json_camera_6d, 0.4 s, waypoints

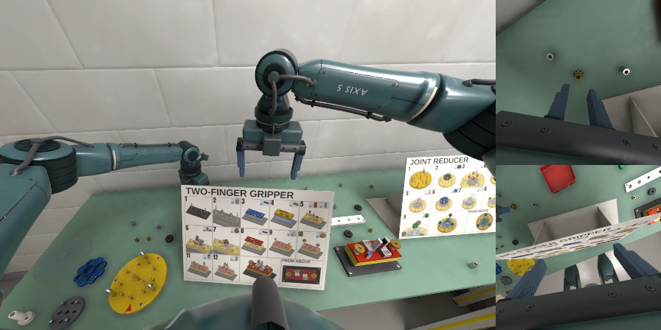R 47 17 392, 0 79 62, 100 5 -7, 110. L -201 121 669, -1 79 62, 83 36 -44, 30. Base. Head 5 38. Camera 595, 0 -79 -62
{"right": {"position": [0.047, 0.017, 0.392], "rotation": [0.089, -0.615, 0.783, 0.996, 0.055, -0.070], "gripper": 0.110}, "left": {"position": [-0.201, 0.121, 0.669], "rotation": [0.565, -0.505, 0.653, 0.825, 0.358, -0.437], "gripper": 0.030}, "base": [0.000, 0.000, 0.000], "head": [0.088, 0.665]}

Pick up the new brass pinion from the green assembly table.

{"right": {"position": [0.047, 0.017, 0.392], "rotation": [0.089, -0.615, 0.784, 0.996, 0.055, -0.070], "gripper": 0.110}, "left": {"position": [-0.196, 0.140, 0.689], "rotation": [0.579, -0.504, 0.641, 0.815, 0.370, -0.445], "gripper": 0.030}, "base": [0.000, 0.000, 0.000], "head": [0.088, 0.665]}
